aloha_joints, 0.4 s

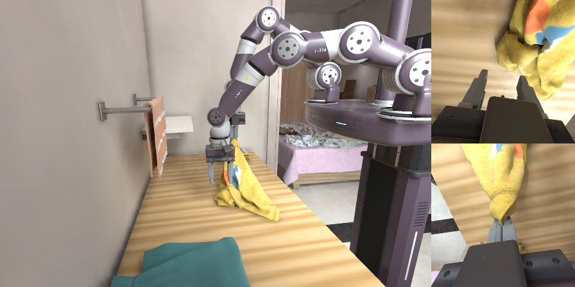R joints 6 41 4 114 0 21 -96, 427 -227 961, -1 0 -100, 100 0 -1, 5. L joints -24 62 18 60 0 41 -71, 518 -18 880, -1 0 -100, -100 10 1, 54. Torso joints 793. Base. Camera 636 711 1212, -13 -96 -26, -99 15 -3
[-0.424, 1.082, 0.306, 1.048, 0.000, 0.716, -1.245, 0.57, 0.105, 0.715, 0.075, 1.989, 0.008, 0.372, -1.682, 0.06, 0.793, 0.000, 0.000, 0.000]

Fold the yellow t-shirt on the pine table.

[-0.420, 1.132, 0.301, 1.012, 0.000, 0.705, -1.249, 0.57, 0.105, 0.716, 0.074, 1.987, 0.008, 0.374, -1.681, 0.00, 0.793, 0.000, 0.000, 0.000]
